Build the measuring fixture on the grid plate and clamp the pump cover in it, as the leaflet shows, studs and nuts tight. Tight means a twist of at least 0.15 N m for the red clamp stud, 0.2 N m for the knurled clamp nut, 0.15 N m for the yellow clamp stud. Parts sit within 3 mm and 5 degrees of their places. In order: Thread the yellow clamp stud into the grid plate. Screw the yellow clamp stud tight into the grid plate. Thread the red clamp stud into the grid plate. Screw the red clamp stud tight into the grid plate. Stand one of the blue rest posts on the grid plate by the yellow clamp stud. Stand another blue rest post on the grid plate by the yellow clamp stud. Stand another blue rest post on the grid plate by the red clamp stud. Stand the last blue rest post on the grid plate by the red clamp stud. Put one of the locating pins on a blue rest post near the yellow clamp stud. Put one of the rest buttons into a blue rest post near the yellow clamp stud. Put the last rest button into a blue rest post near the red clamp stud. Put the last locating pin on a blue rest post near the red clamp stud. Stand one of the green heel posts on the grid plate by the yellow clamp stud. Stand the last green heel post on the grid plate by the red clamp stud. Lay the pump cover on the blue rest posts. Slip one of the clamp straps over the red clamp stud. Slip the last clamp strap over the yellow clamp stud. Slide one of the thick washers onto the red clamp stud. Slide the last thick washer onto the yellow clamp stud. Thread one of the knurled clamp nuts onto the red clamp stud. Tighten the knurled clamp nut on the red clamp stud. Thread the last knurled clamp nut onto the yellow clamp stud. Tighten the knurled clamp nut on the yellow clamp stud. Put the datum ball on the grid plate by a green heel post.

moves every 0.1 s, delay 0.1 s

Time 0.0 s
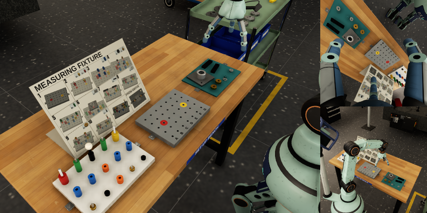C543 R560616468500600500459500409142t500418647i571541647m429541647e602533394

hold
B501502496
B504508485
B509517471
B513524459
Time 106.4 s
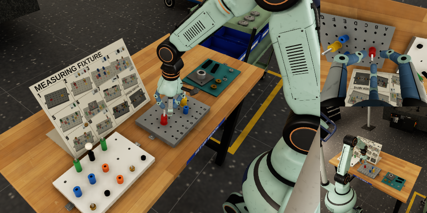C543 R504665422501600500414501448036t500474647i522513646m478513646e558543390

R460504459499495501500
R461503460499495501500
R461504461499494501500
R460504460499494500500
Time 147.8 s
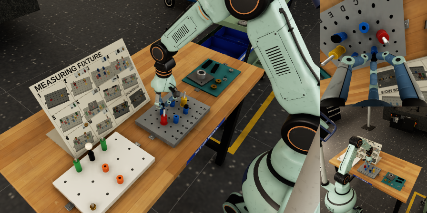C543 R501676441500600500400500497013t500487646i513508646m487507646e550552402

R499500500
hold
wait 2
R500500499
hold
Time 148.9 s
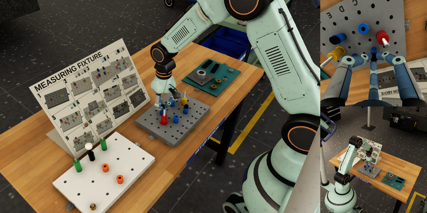C543 R501677440500600500400500498013t500487646i513508646m487507646e549553402

R500505500
R500505500
R500505500
R500505499
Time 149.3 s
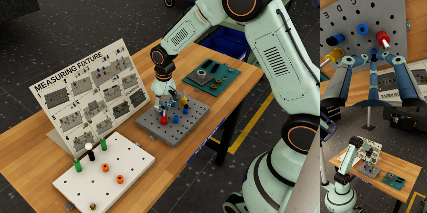C543 R501679440500600500400500498012t500487646i513508646m487507646e548554403

hold
R500500500
hold
hold
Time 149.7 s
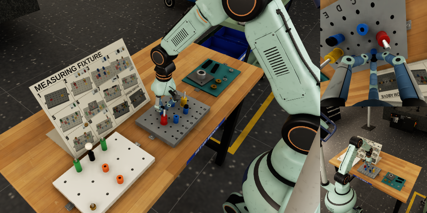C543 R501679440500600500400500498012t500487646i513508646m487507646e549554403

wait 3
Rt500506497i490496495m510495495
R500500499t500503499i496498498m504498498
R500499499t500499500i501500500m499500500
R500496500t500497500i502501500m498501500
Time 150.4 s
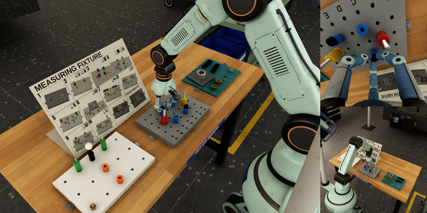C543 R501679440500600500400500498014t500486646i513508646m486508646e549554403

R499488499t500495500i504502500m496502500
R497479495t500491500i507504500m493504500
R491472482i506503500m494504500
R485471469
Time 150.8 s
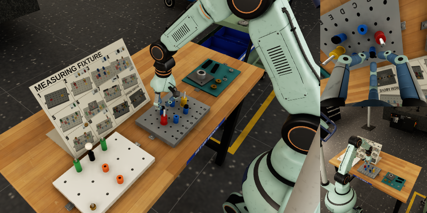C543 R500672438500600500400500498026t500479646i518511646m481510646e550551401

R480479460500499500500m499501500
R477488455500497500500
R475496453499497500500
R474501452499497500500
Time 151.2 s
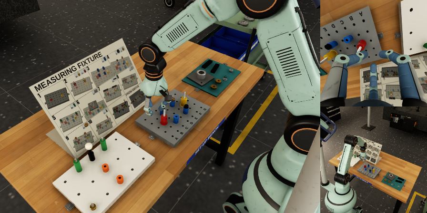C543 R491664420500600501400500495032t500476646i521512646m479512646e552547392

R475504453499496500500
R475506453499496500500
R475507452500496500500
R475507453500496501500
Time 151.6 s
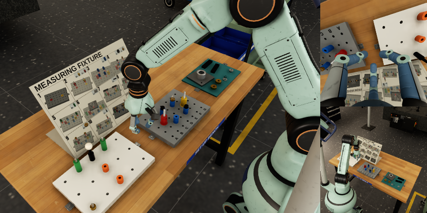C543 R479666400501600500401501490032t500476646i521512646m479512646e546548385

R475507453499496501500
R475506453499496500500
R475507453499496500500
R475508453499496501500
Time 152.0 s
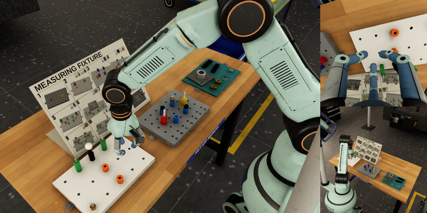C543 R467669377501600500401501483032t500476646i521512646m479512646e535554375

R475508452499496501500
R476507453500496501500
R475507453500497500500
R475509453499498500500
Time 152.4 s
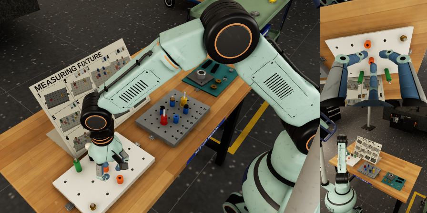C543 R456673356501600501403501478032t500476646i521512646m479512646e527562365

R477515456
R479522459
R487526473
R494525487
